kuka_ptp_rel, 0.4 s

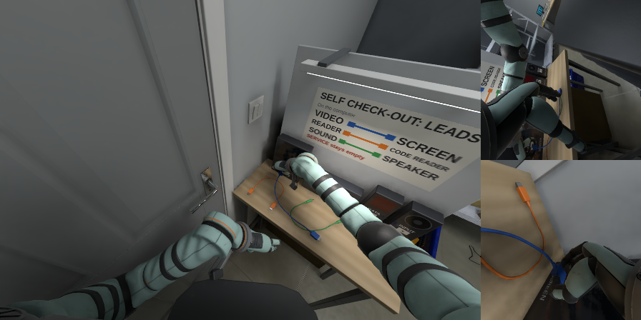R joints 42 22 -32 64 52 -56 -19, 612 -149 54, 32 -24 -92, 59 81 -1, 9, tips 15 24 91, 16 52 93, 5 38 53. L joints 15 14 -50 132 57 -105 5, 258 -32 136, 31 0 -95, 0 100 0, 81, tips 13 10 103, 18 -89 104, 3 -90 105. Torso joints 371. Base. Camera 87 6 655, 70 5 -71, 7 -100 0

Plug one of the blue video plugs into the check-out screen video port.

R: PTP_REL {A1 0.26, A2 -0.13, A3 0.01, A4 -0.59, A5 0.14, A6 0.24, A7 -0.37}
R: GRIP(0.0)
R: SET_thumb({thumb_x -0.7, thumb_y -10.0, thumb_z 6.3})
R: SET_index({index_x -2.3, index_y 9.1, index_z 7.3})
R: SET_middle({middle_x 0.0, middle_y 1.0, middle_z -0.9})
